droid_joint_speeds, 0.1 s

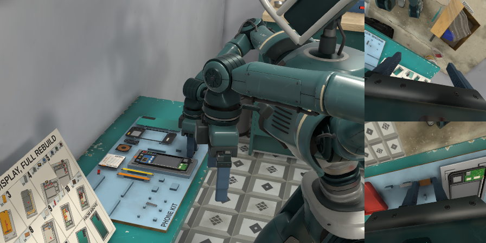R joints 78 88 -109 129 -111 67 -114, 283 -355 810, 0 0 -100, 35 94 0, 34. L joints -6 123 27 128 -53 84 -134, 307 282 1098, 0 0 -100, 0 100 0, 110. Torso joints 380. Base. Camera 456 1147 1625, -8 -90 -43, -100 7 4

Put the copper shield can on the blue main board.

[0.00, 0.00, 0.00, 0.00, 0.00, 0.00, 0.00, 0.81, 0.00, 0.00, 0.00, 0.00, 0.00, 0.00, 0.00, 0.00, 0.000, 0.000, 0.000, 0.00]
